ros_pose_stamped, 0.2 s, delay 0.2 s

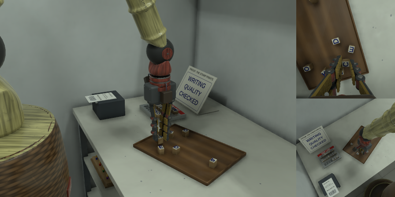R 477 191 54, 1 0 -100, -93 -38 -1, 19. Base. Camera 330 -682 531, 11 92 -37, 99 -13 0
pose: {position: {x: 0.4767, y: 0.1912, z: 0.0539}, orientation: {x: -0.830, y: 0.558, z: -0.002, w: 0.003}}
gripper: {position: 0.0190}
base: {forward: 0.0000, left: 0.0000, turn_left: 0.000}

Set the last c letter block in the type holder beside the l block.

pose: {position: {x: 0.4770, y: 0.2264, z: 0.1054}, orientation: {x: -0.926, y: 0.378, z: -0.005, w: 0.001}}
gripper: {position: 0.0092}
base: {forward: 0.0001, left: 0.0001, turn_left: 0.000}
